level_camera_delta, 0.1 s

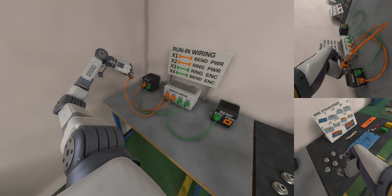R 556 331 -66, -5 71 70, 97 21 -14, 23, tips 15 20 124, 15 73 125, 6 43 74, -10 40 66, -22 39 60. L -112 303 655, 35 75 56, -89 8 45, 9, tips 14 -29 124, 16 -61 125, 6 -45 63, -10 -43 56, -22 -42 51. Base. Head 54 37. Camera 552, 0 61 80, 100 0 0

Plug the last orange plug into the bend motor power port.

R500500500500500500499t500500500i500500500m500500500r500500500l500500500 L530492484500515500491t506462483i507534483m500500500r500500500l501501501 B500500500
